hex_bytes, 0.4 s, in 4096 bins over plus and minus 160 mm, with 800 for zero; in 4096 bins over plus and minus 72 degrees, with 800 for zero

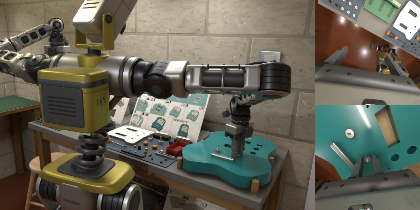R 311 437 946, 0 100 0, 79 0 61, 26. L -448 181 1233, 0 100 0, 93 0 -36, 110. Base. Camera 503, 0 26 97, 100 -1 0

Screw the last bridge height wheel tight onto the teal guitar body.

8027FE8048068062C0C3E800800800800800800000800800800
